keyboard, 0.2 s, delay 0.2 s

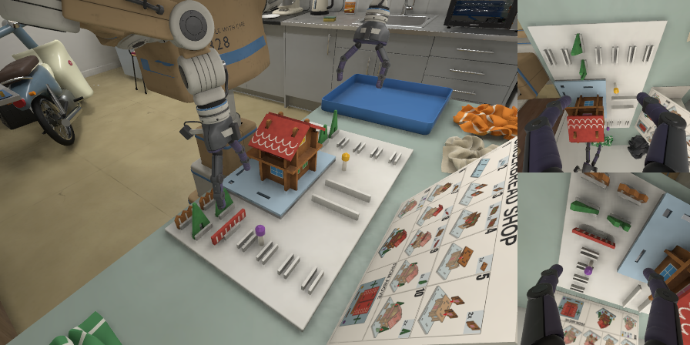R -78 381 467, 14 98 -11, 32 6 94, 124, tips 0 -71 147, 0 70 148. L 273 297 803, -22 94 -27, 79 1 -62, 100, tips 0 59 146, 0 -58 146. Base. Camera 528, -4 61 79, 100 7 0

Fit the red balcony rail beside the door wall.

R> a9 f19 s9 i1 e6 l2 thumb 0 3 0 index 0 -3 1 L> x1
